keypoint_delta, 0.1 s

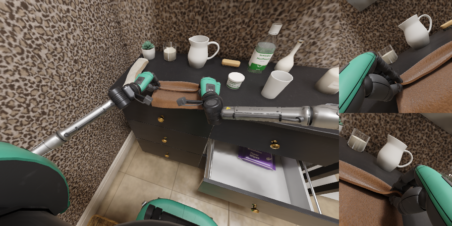R 124 392 455, -1 78 62, 20 -61 77, 0, tips 15 42 123, 20 56 126, 3 54 125, -12 50 122, -27 52 109. L -77 391 498, 37 78 52, -28 62 -73, 0, tips 14 -40 124, 21 -51 126, 3 -51 126, -12 -48 122, -28 -50 109. Base. Head 18 42. Camera 1266, -4 77 64, 100 5 0

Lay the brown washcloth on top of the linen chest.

R501496504499504496501497505t500494502i501502500m501504501r500507500l499508500 L501497503t501500500i500497500m501497499r500493500l500494500 B500500500
